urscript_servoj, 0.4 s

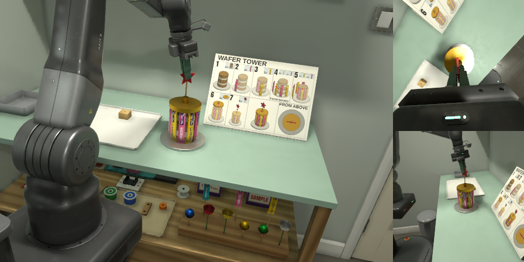R joints -9 30 79 -10 62 48, 605 -12 251, 18 -13 -98, -57 -82 0, 5. Torso joints 430. Base. Camera -304 -429 561, 82 33 -46, 41 -91 9
servoj([-0.1597, 0.5272, 1.3848, -0.1748, 1.0751, 0.8424])
rq_move(244)
set_torso([0.430])
set_base([0.000, 0.000, 0.0000])

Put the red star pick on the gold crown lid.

servoj([-0.1586, 0.5314, 1.3965, -0.1760, 1.0592, 0.8447])
rq_move(254)
set_base([0.000, 0.000, 0.0001])
